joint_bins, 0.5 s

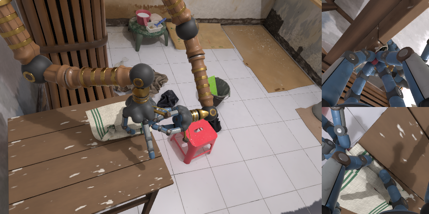R joints -32 16 -21 97 1 -108 142, 478 177 755, 10 0 -99, 0 -100 0, 29, tips 0 -24 179, 146 0 157, 0 24 179, -146 0 157. L joints 84 40 -110 61 135 -93 145, 453 260 726, -7 -100 0, 100 -7 0, 13, tips 0 16 177, 13 0 179, -1 -17 176, -10 0 180. Torso joints 363. Camera 934 -37 1540, -53 34 -77, 38 91 15

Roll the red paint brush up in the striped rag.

128 127 128 128 128 129 129 37 128 128 128 128 128 128 128 128 128 128 128 128 128 128 128 128 128 128 128 0 128 128 128 128 128 128 128 128 128 128 128 128 128
